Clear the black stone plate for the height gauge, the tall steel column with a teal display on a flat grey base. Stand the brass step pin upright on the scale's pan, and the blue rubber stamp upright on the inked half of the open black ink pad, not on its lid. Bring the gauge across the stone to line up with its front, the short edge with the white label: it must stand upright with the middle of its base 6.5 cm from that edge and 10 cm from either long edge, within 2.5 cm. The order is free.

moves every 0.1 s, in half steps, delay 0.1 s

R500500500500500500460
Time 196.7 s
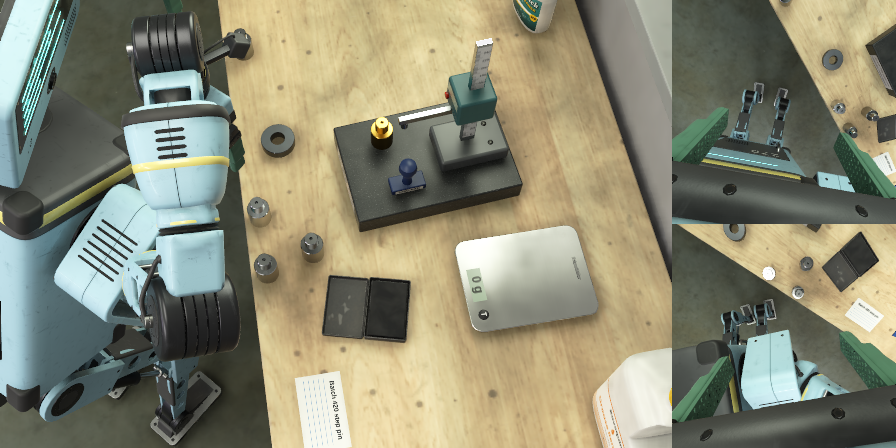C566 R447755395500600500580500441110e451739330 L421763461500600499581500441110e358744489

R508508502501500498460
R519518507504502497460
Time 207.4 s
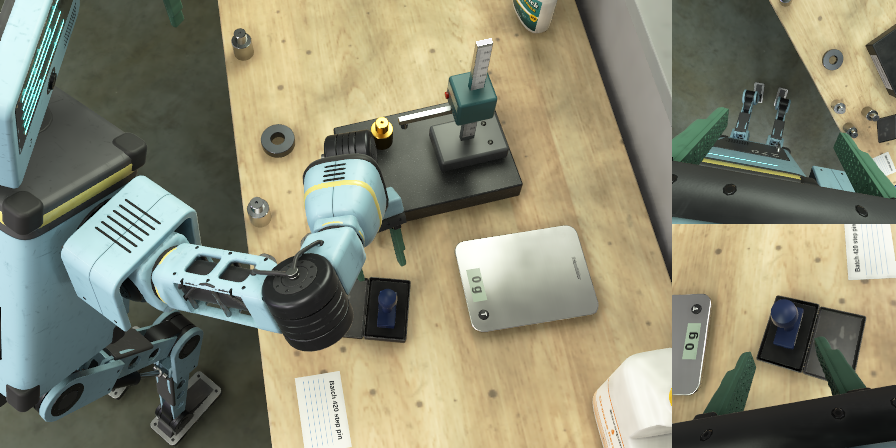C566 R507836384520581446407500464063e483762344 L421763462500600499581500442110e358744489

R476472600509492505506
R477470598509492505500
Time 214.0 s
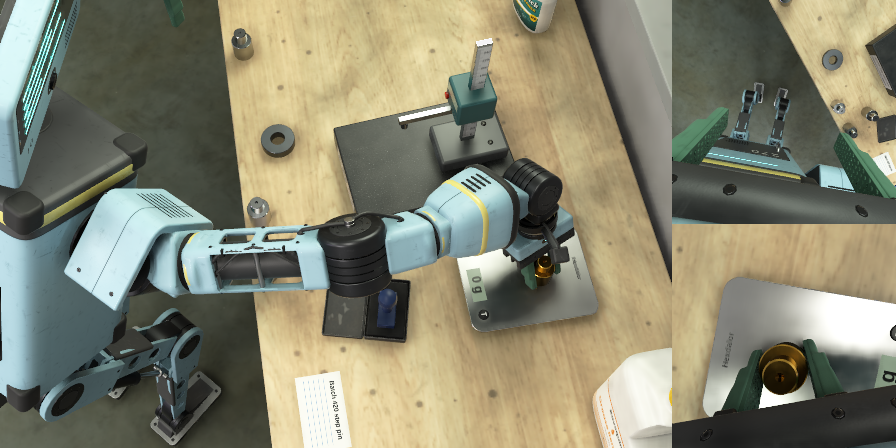C566 R576851383520592468415500448040e497783367 L421763461500600499581500442110e358744489

R500508500
R500508500
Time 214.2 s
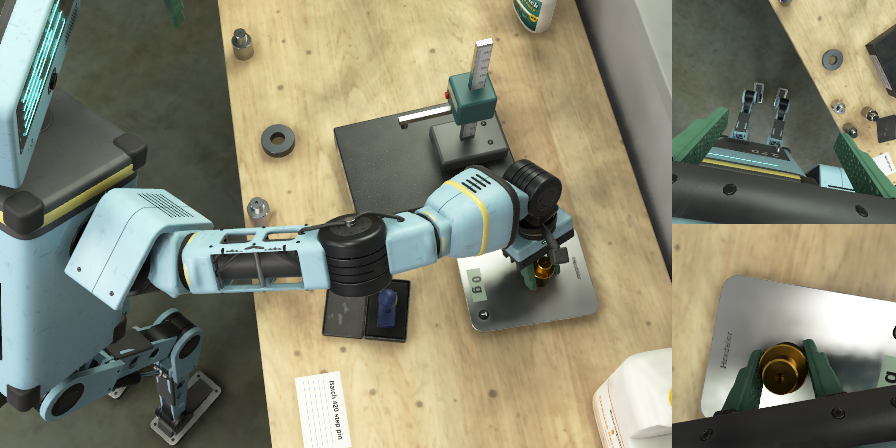C566 R576852383520592468415500448040e498783367 L421763461500600499581500442110e358744489

R500510500
R500496500
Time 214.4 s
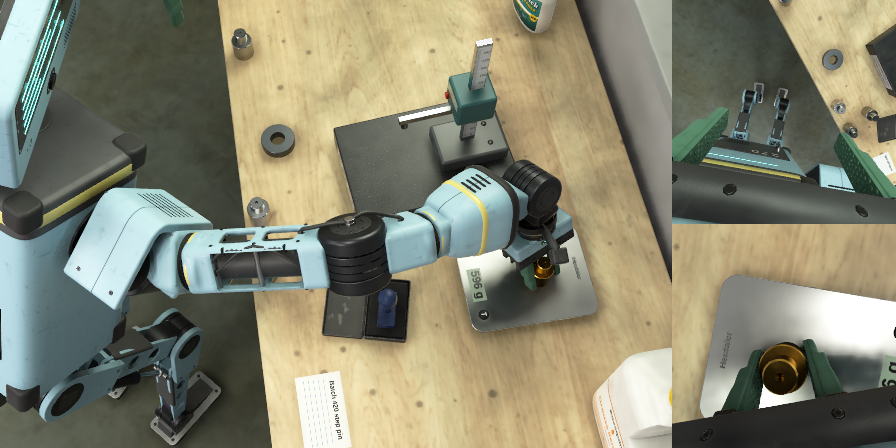C566 R576852383520592468415500447040e498784367 L421763461500600499581500442110e358744489

hold
hold
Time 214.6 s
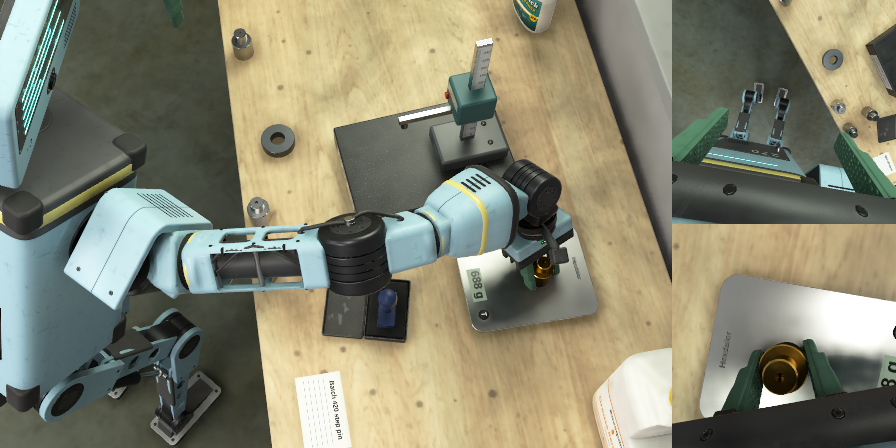C566 R576852383520592468415500447040e498784367 L421763462500600499581500442110e358744489

hold
hold
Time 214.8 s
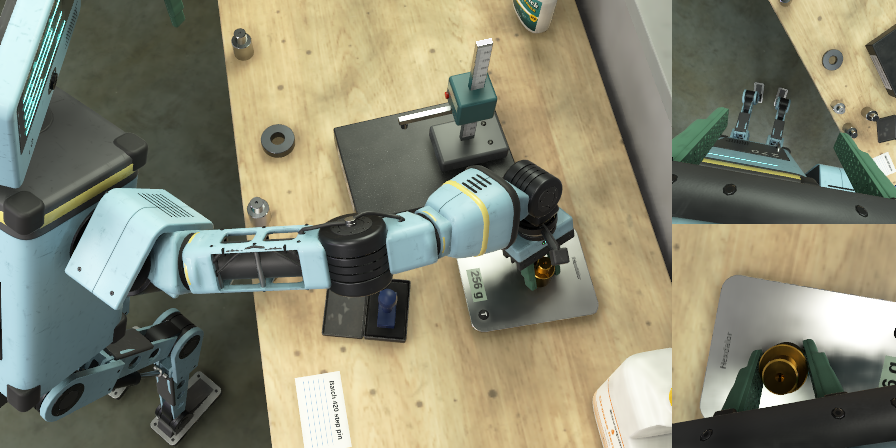C566 R576852383520592468415500447040e498784367 L421763462500600499581500442110e358744489

hold
R500500500500500500532
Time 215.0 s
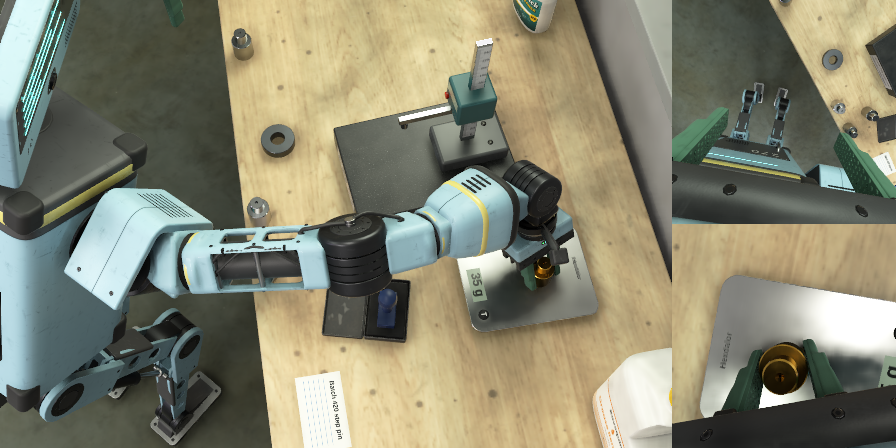C566 R576852383520592468415500447040e498784367 L421763461500600499581500442110e358744489

hold
hold
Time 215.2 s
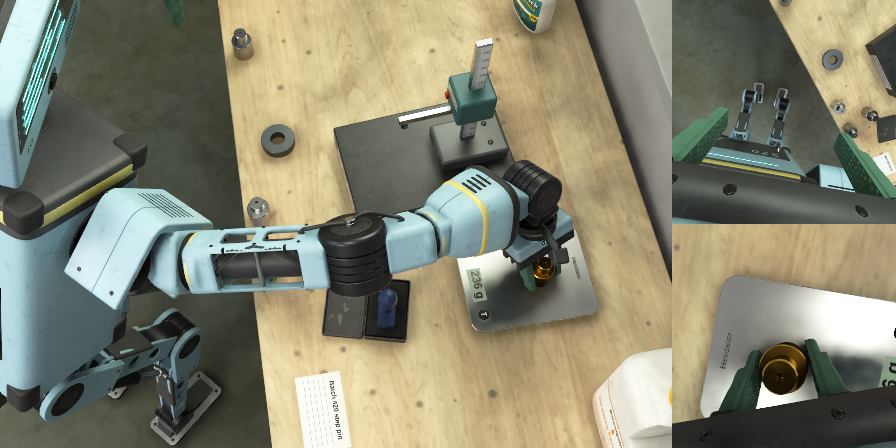C566 R576852383520592468415500447051e498784367 L421763461500600499581500442110e358744489

hold
hold
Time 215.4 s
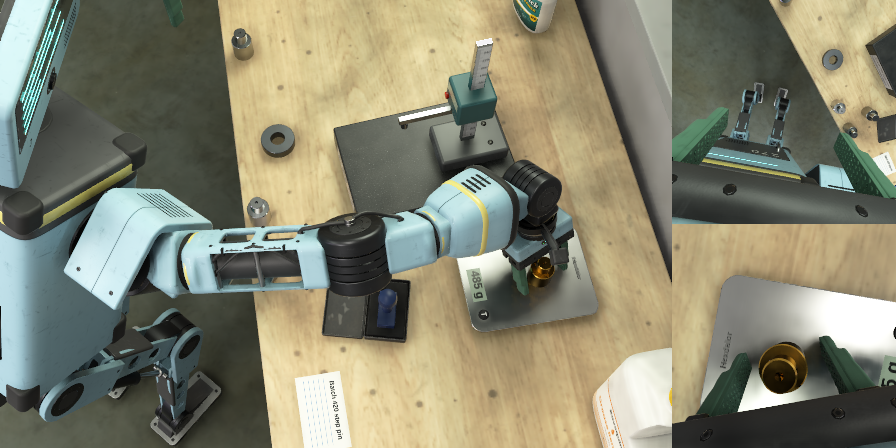C566 R576852383520592468415500447072e498784367 L421763461500600499581500442110e358744489

hold
hold
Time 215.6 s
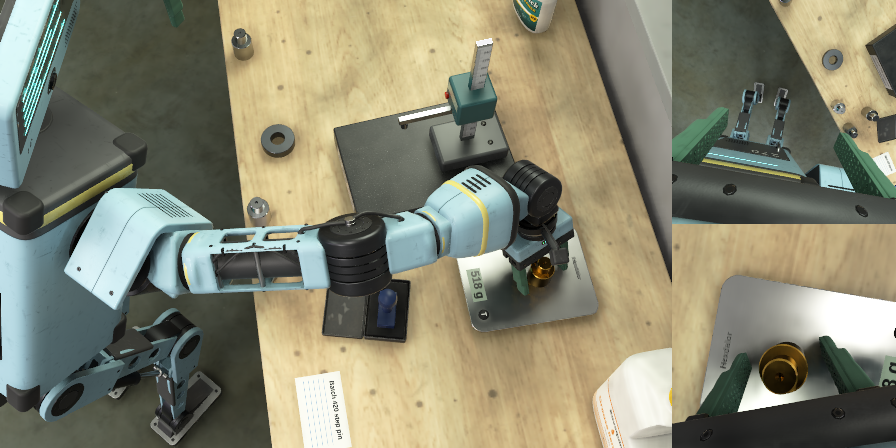C566 R576852383520592468415500447072e498784367 L421763461500600499581500442110e358744489

hold
R495486509
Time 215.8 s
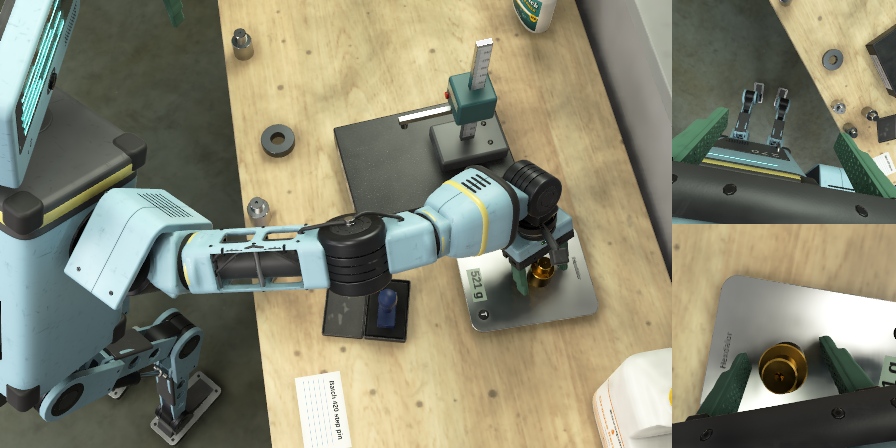C566 R576852383520592468415500447072e498784367 L421763462500600499581500442110e358744489

R489474517
R483468529509500505500
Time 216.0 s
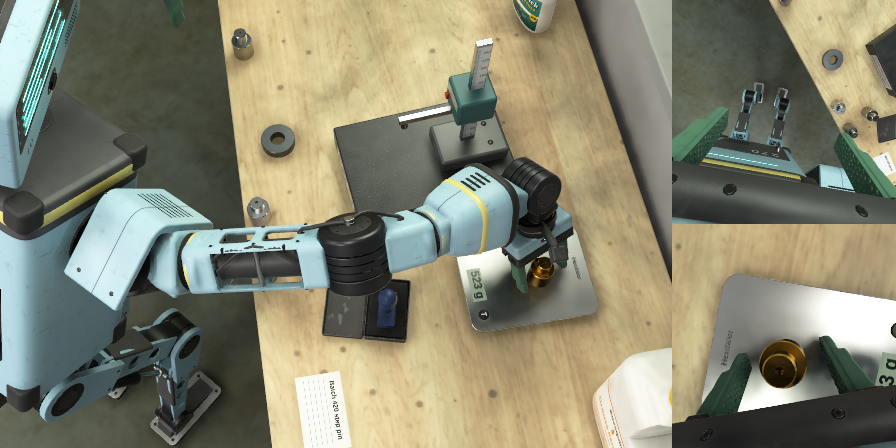C566 R575850384520592468415500447072e497783367 L421763461500600499581500442110e358744489

R478470538519504507500
R479476541526506511500
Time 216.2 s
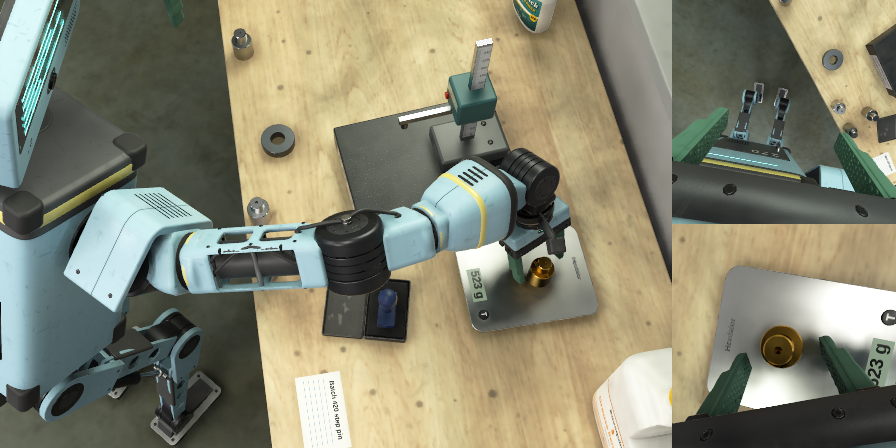C566 R573846387518594472415501448072e497781367 L421763462500600499581500442110e358744489

R481480537531506514500
R482484536535506516500
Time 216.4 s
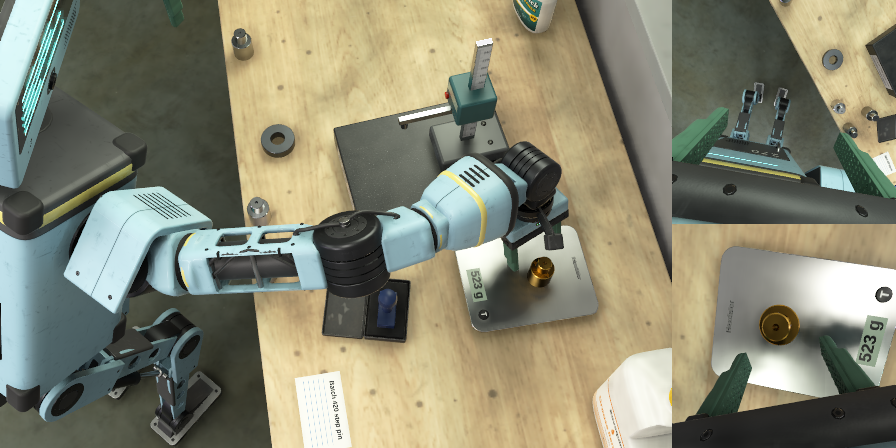C566 R571844392514597481413503450072e497780366 L421763461500600499581500442110e358744489

R480484535536506514486
R480484535534506513500
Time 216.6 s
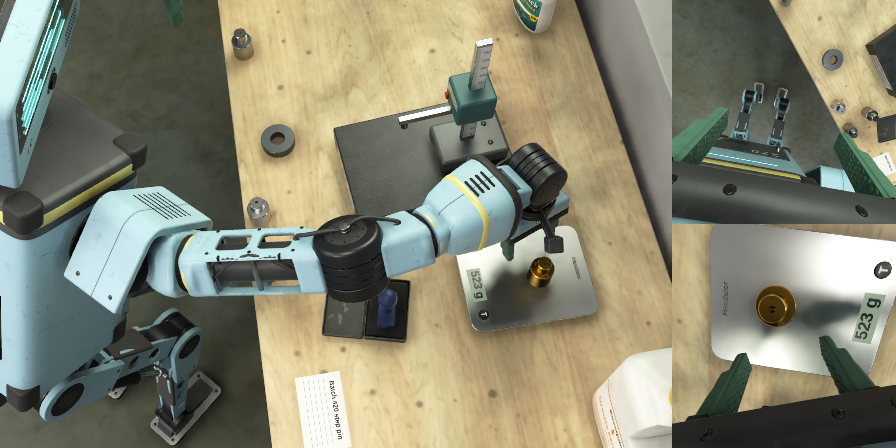C566 R569842396508600494412504452069e497780364 L421763462500600499581500442110e358744489

R481484537533506515500
R480486539533506515500
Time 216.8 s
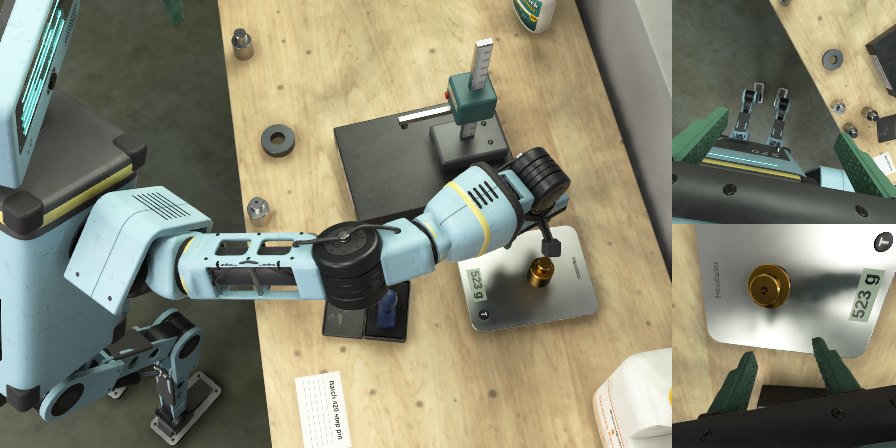C566 R567840400503600507411506455058e496781362 L421763461500600499581500442110e358744489

R480484539535506516500
R481482537536506514500
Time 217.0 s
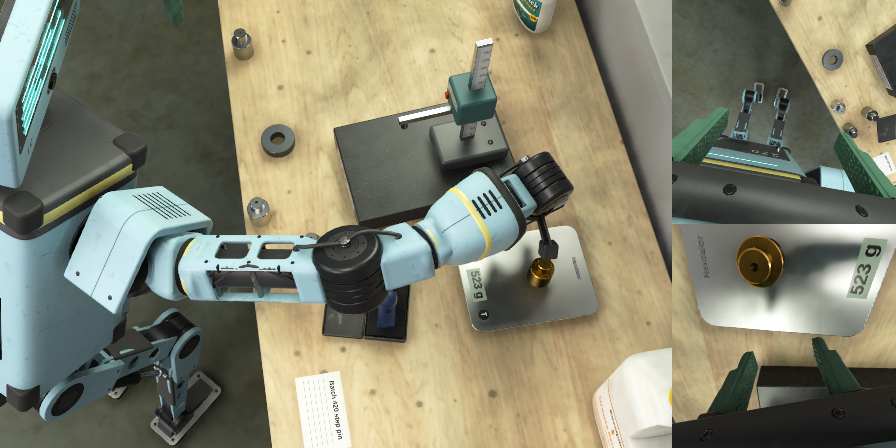C566 R564839404498598519410506458058e496782361 L421763462500600499581500442110e358744489

R481484537534506513500
R481484537533504515500
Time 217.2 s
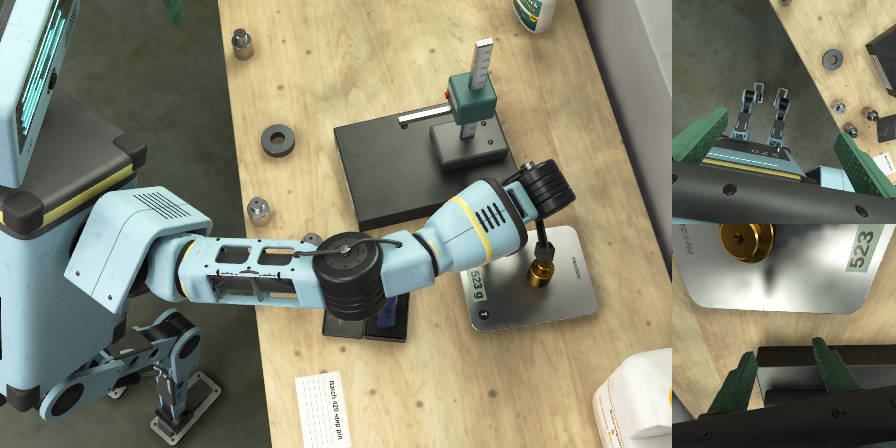C566 R562837408494595532408507461058e496783359 L421763461500600499581500442110e358744489

R481484537535504516500
R483484538536506514500
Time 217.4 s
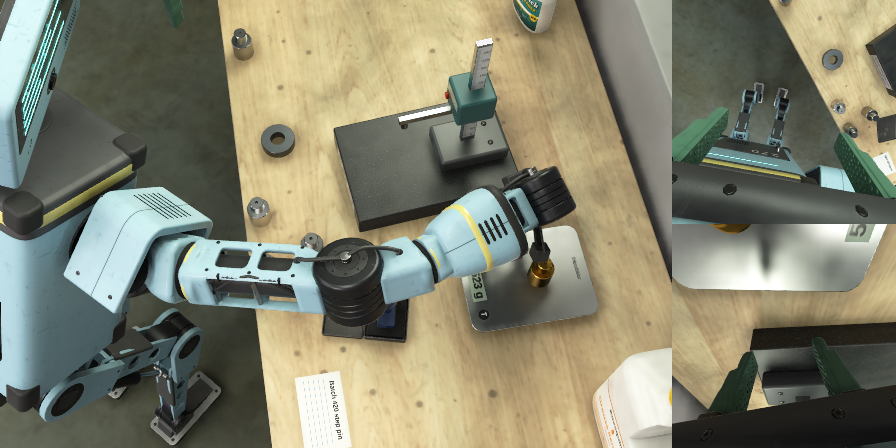C566 R560835412489590543407507463058e496784357 L421763461500600499581500442110e358744489

R483484538536506514500
R481484537533506515500
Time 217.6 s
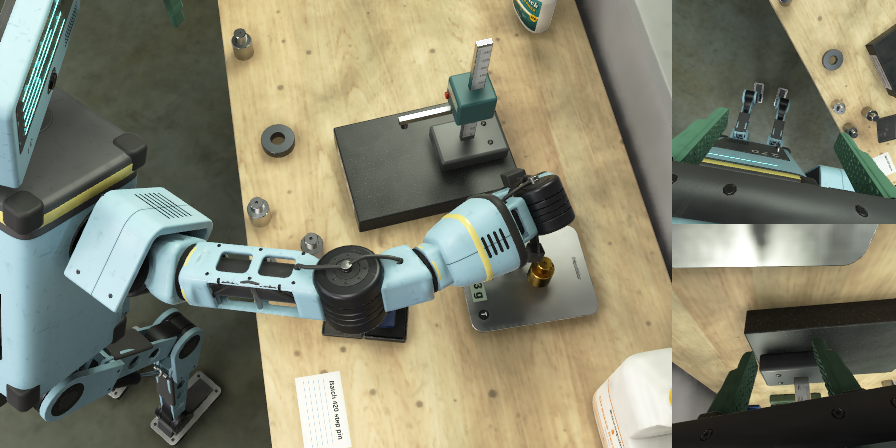C566 R558833416486582555406507466058e496786355 L421763461500600499581500442110e358744489

R481484537533506515500
R483482538534506513500
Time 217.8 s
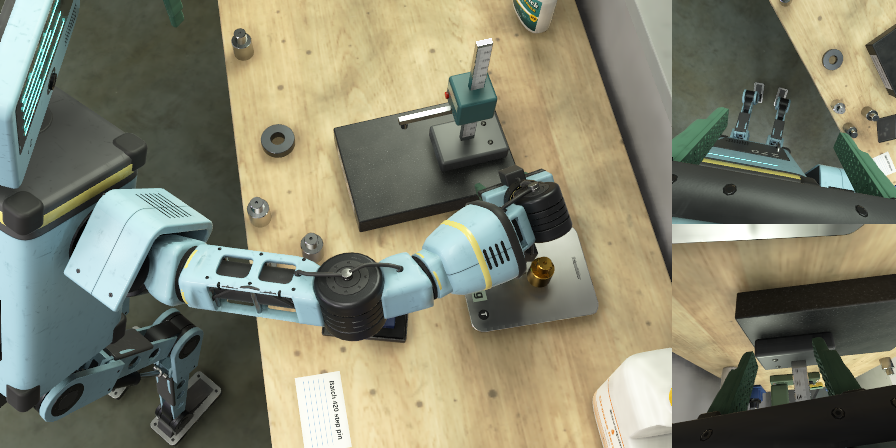C566 R556831421483574565405505469058e496788353 L421763461500600499581500442110e358744489

R483484538536506514500
R484484536535506516500
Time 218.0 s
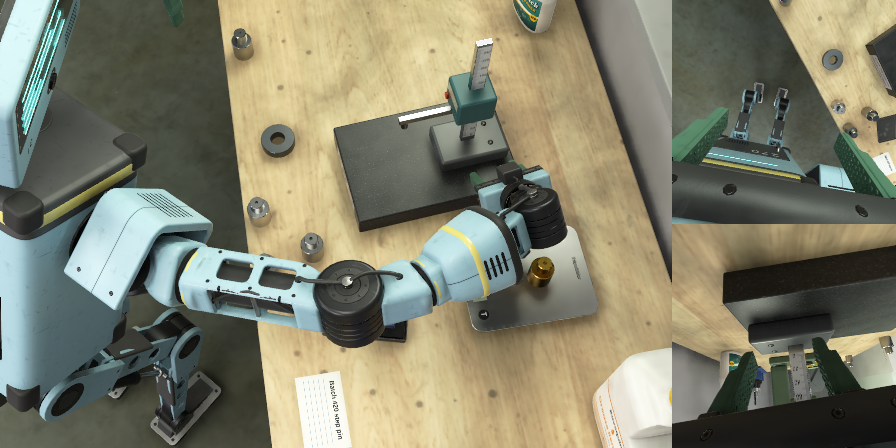C566 R554829425481564574404504472058e496790351 L421763462500600499581500442110e358744489

R484484535533506515500
R486486531529506513500
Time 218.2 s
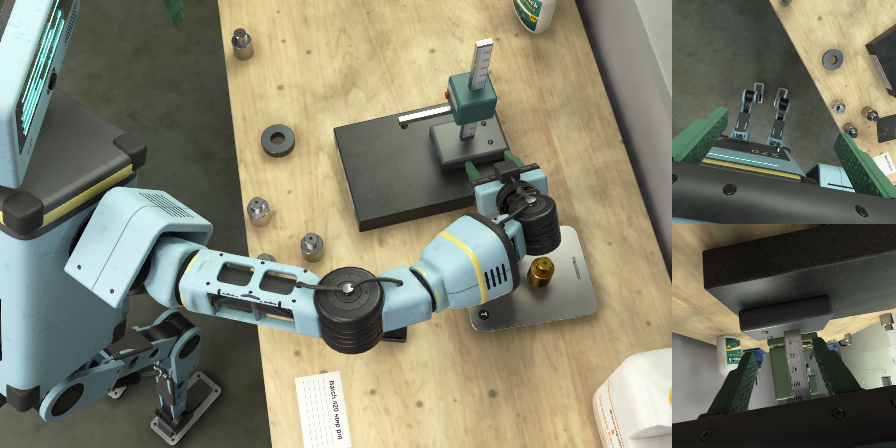C566 R553828429479553582403502474058e496792349 L421763461500600499581500442110e358744489

R490492524524504510500
R494496512513502505500
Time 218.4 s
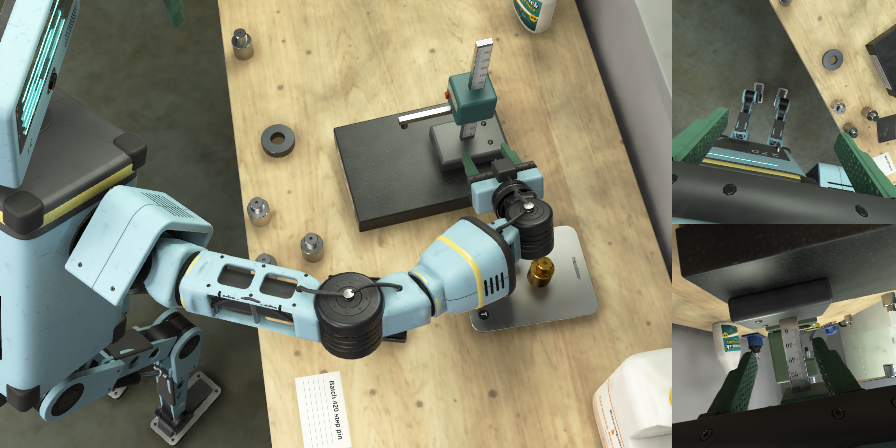C566 R551826432479543588403500476058e495794348 L421763461500600499581500442110e358744489

hold
hold
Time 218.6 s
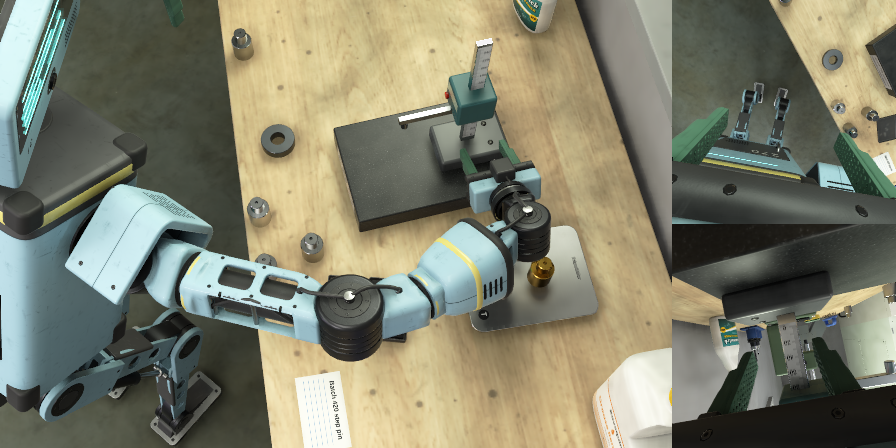C566 R551826433479540589403500477058e495795347 L421763462500600499581500442110e358744489

hold
R493500514
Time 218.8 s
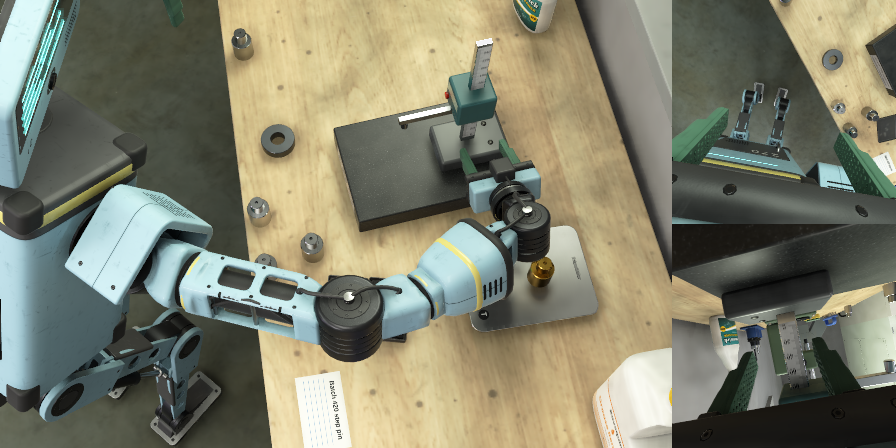C566 R551826433479540589403500477058e495795347 L421763461500600499581500442110e358744489

R485500528
R480508548500498500500
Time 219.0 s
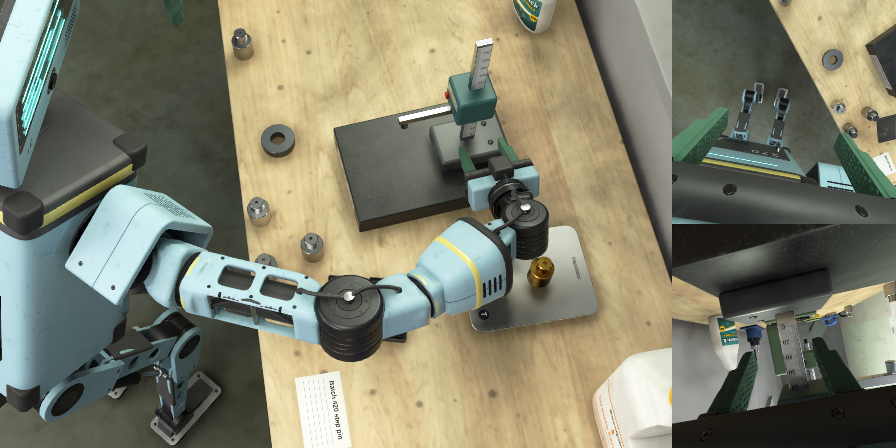C566 R550826435479540589403500477058e495795347 L421763461500600499581500442110e358744489

R481520560
R484524557
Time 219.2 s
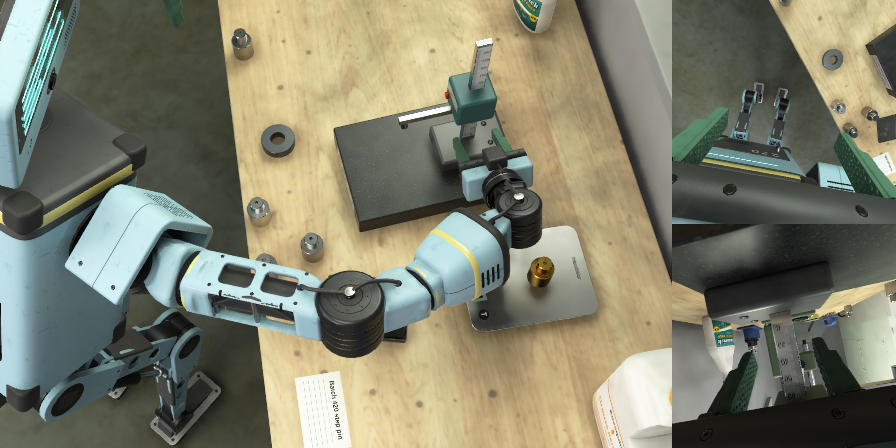C566 R548827440478540589403500476058e496794349 L421763461500600499581500442110e358744489

R488520545500500500481
R491514531
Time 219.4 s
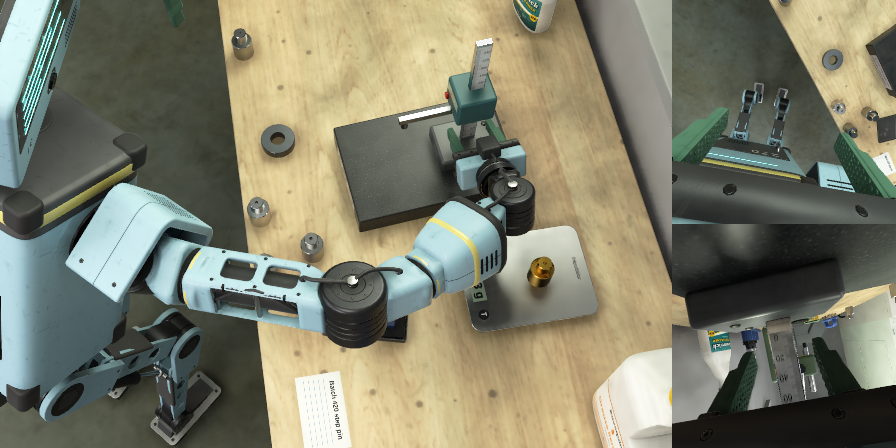C566 R546830446478540589403500476058e497794352 L421763462500600499581500442110e358744489

R495508518
R498502508
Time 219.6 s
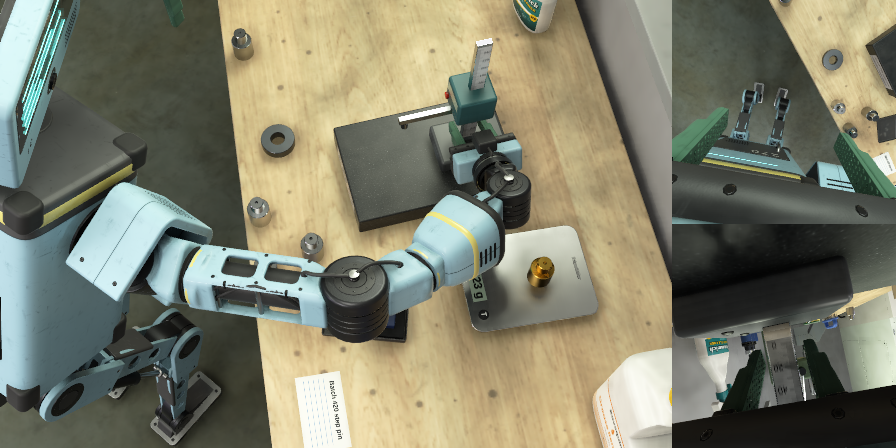C566 R545831449478540589403500476039e497794354 L421763461500600499581500442110e358744489

R501500503
hold
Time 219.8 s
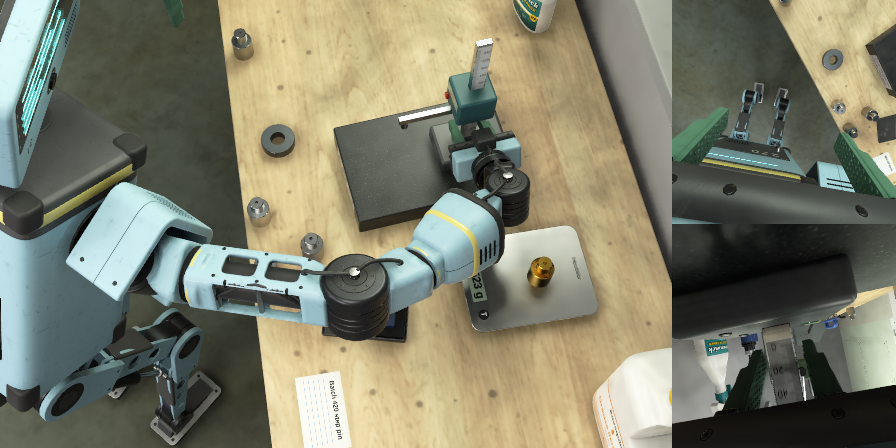C566 R545831450478540589403500476039e497794355 L421763462500600499581500442110e358744489

R500500500500500500461
hold
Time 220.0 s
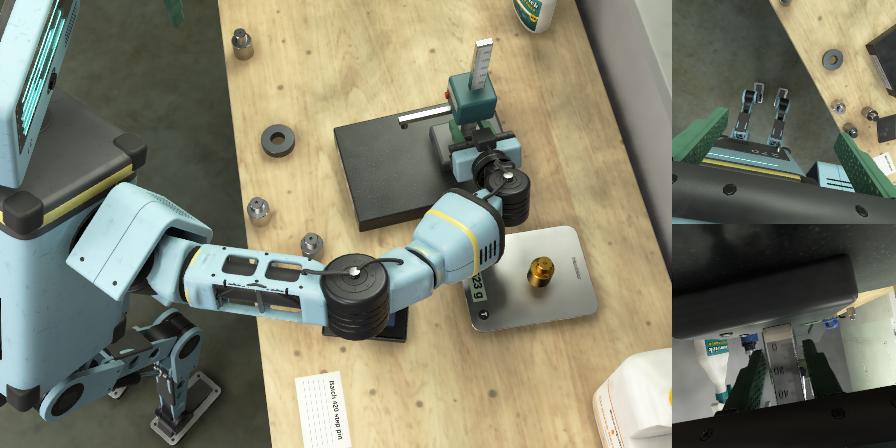C566 R545831450478540589403500476039e497794355 L421763461500600499581500442110e358744489

hold
R501500498
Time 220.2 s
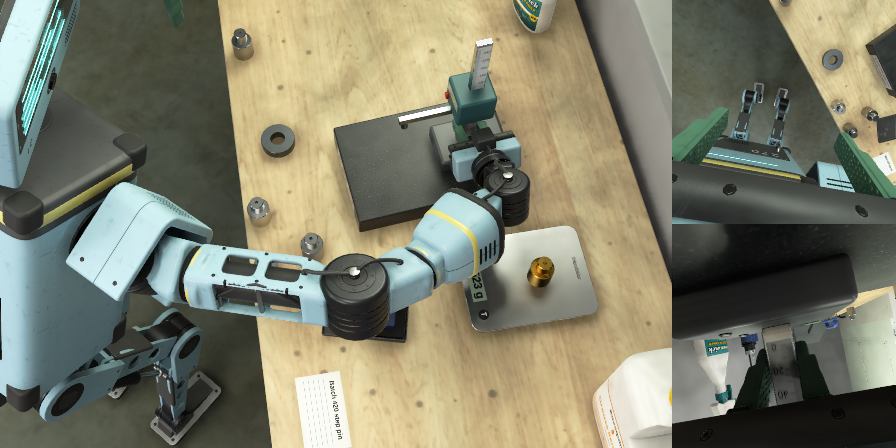C566 R545831450478540589403500476025e497794355 L421763462500600499581500442110e358744489

hold
hold
R495498497
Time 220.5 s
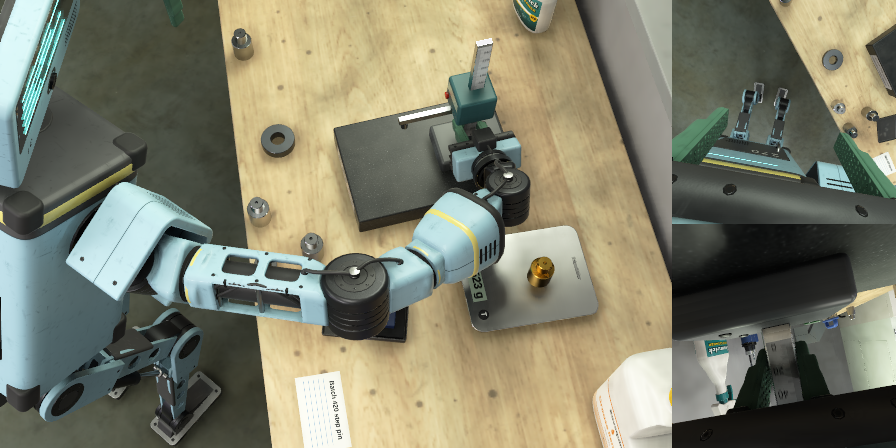C566 R545831450478540589403499476025e497794355 L421763462500600499581500442110e358744489

R488498496
R475496492501500498500
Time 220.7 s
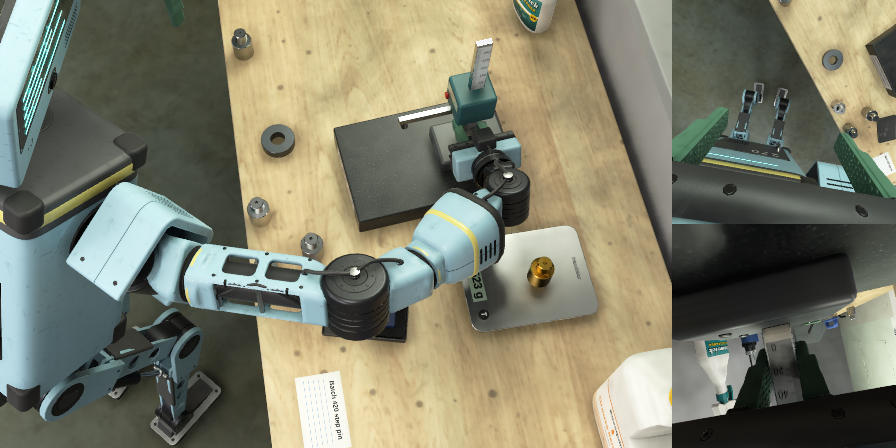C566 R545831450478540589403499476025e497794355 L421763462500600499581500442110e358744489

R457494487
R440494485
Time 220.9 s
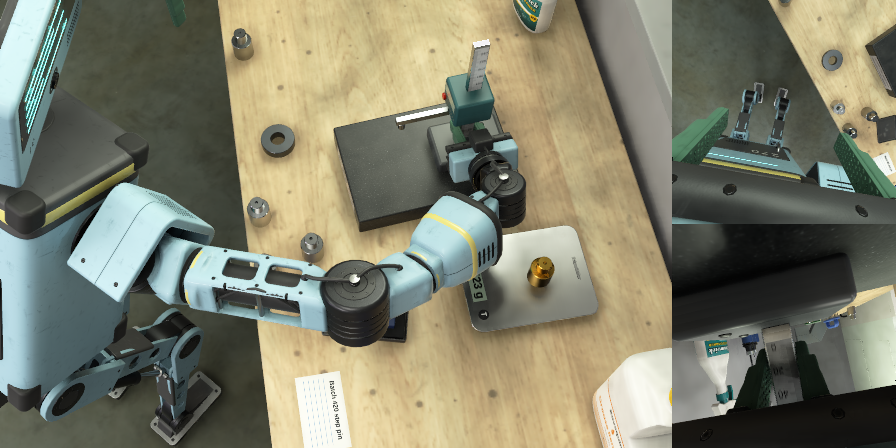C566 R543831449479540589403499477025e497794352 L421763462499600499581500442110e358744489

R434492484
R428492483
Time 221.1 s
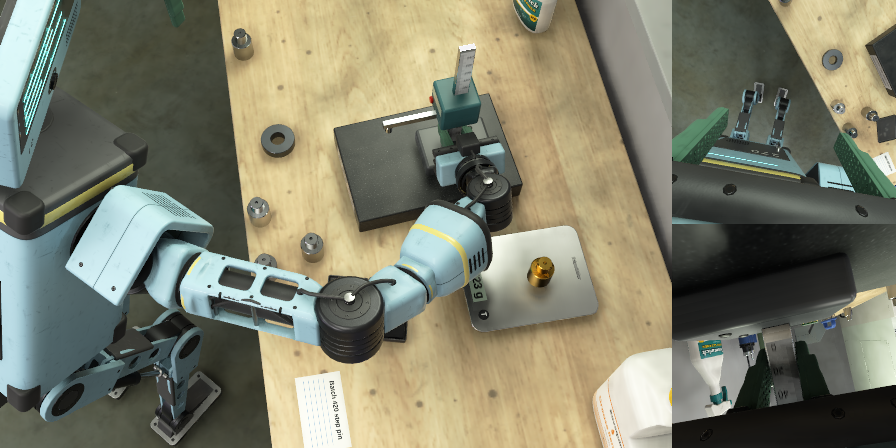C566 R537831447479540589403499478025e495795347 L421763462500600499581500442110e358744489

R424490481503498499500
R421490482
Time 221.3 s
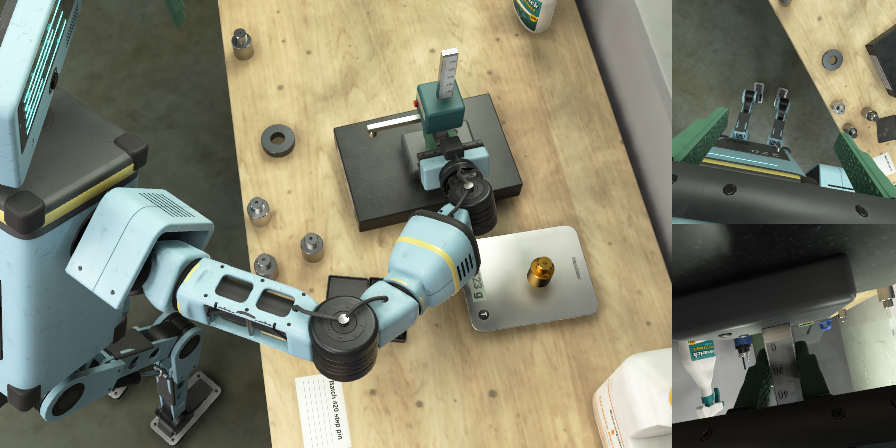C566 R530831446479540589403499478025e493796340 L421763462499600499581500442110e358744489

R424490481
R426490482504498497500
